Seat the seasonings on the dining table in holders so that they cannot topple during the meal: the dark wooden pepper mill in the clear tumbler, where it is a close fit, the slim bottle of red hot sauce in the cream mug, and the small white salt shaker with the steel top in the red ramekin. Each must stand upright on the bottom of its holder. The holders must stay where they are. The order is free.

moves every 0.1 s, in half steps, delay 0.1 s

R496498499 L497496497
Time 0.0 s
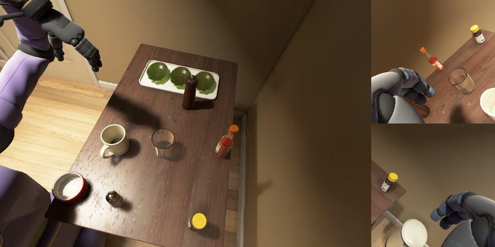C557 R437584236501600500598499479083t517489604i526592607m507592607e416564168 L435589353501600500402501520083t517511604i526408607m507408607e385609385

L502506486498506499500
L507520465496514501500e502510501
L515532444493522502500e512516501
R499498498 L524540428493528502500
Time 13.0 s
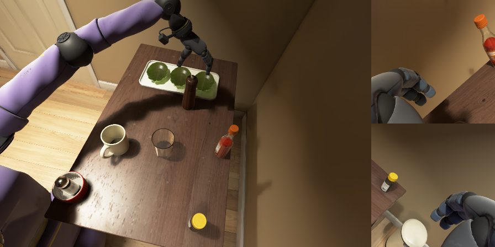C557 R437584236501600500598499479083t517489604i526592607m507592607e416564169 L516611381501600500402501520083t517511604i526408606m507408606e427590366

hold
hold
L494520498t500491501i500512500m500512500
L494546500
Re504504501 L494564500t500491501i500511500m500511500e488540520
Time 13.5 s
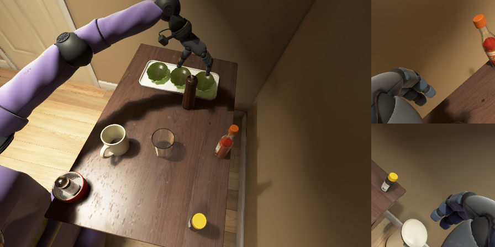C557 R437584236501600500598499479083t517489604i526592607m507592607e416564169 L516613380501600500402501520083t517509605i526410607m507410607e426592367

L494566498t500494500
L496556499t500490501i500505500m500503500
L499540498t500498500i500501500m500501500
L499520498
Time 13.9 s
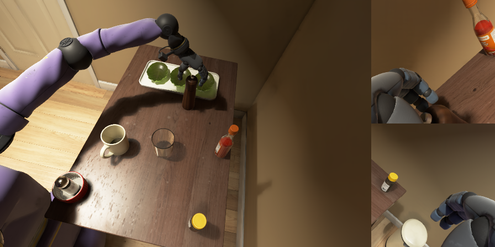C557 R437584236501600500598499479083t517489604i526592607m507592607e416564169 L516627381501600500402501520062t517499606i526421607m507421607e423599372

Li500499500m500499500
hold
Lt500494500i500506500m500506500
L496496499t500487500i500512500m500512500
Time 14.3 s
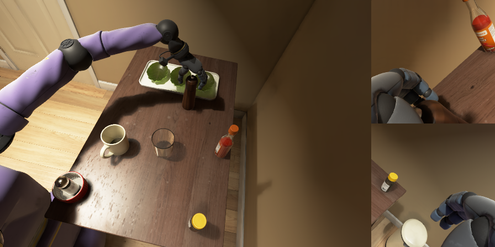C557 R437584236501600500598499479083t517489604i526592607m507592607e416564169 L516630381501600500402501520062t517498605i526421607m507421607e422600372

Li500512500m500512500
Lt500489500i500512500m500512500
Lt500498500i500501500m500500499
Lt500487498i500508498m500504499
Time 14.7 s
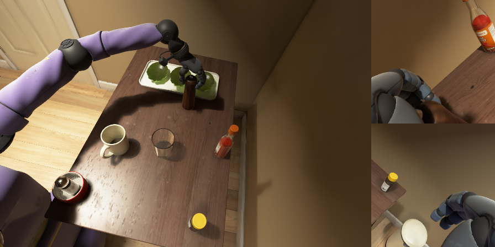C557 R437584236501600500598499479083t517489604i526592607m507592607e416564169 L516630381501600500402501520041t517489606i526433607m507433607e422600372

Lt502472493i500518494m500508497
L497496497t503462487i500526490m500514496
Lt503464488
Lt502462487i500529490m500517496
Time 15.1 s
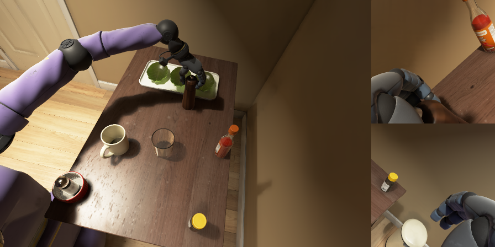C557 R437584236501600500598499479083t517489604i526592607m507592607e416564169 L516630381501600500402501520038t518486605i526432606m507432606e422600372

hold
Li500528489
hold
L497492497
L496472499
L498450499
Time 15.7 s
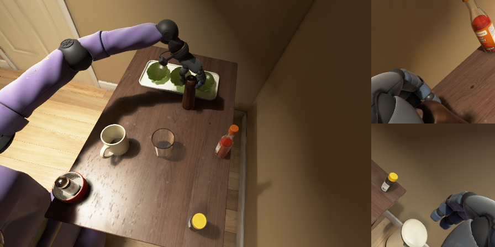C557 R437584236501600500598499479083t517489604i526592607m507592607e416564169 L516629381501600500402501520038t519486606i526433606m507433607e422600372

L498442499
L496448499
L496468499
hold
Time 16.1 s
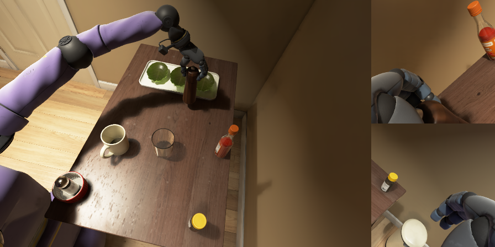C557 R437584236501600500598499479083t517489604i526592607m507592607e416564168 L516619381501600500402501520038t519486606i526433606m507433607e425596370

Lt500462486
hold
L495492495
L488484476500498500500
